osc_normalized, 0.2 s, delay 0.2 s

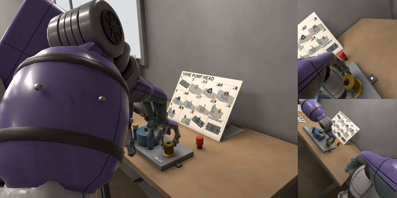R 332 -300 322, 0 0 -100, 91 42 0, 52, tips 15 13 124, 23 80 125, 6 81 125, -10 40 66. L 601 36 74, -1 1 -100, -100 0 1, 32, tips 15 -22 124, 24 -69 125, 6 -69 125, -10 -43 56. Base. Camera 174 -637 517, 44 85 -30, 87 -48 -7

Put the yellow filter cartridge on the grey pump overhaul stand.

[0.000, 0.000, 0.000, 0.000, 0.000, 0.000, -0.10, 0.000, 0.000, 0.000, 0.000, 0.000, 0.000, 0.000, 0.000, 0.000, 0.000, 0.000, 0.000, 0.000, 0.000, 0.000, 0.000, 0.000, 0.000, 0.27, -0.004, 0.142, 0.032, 0.013, -0.067, 0.017, 0.000, -0.075, 0.022, 0.000, 0.000, 0.000, 0.000, 0.000, 0.000]
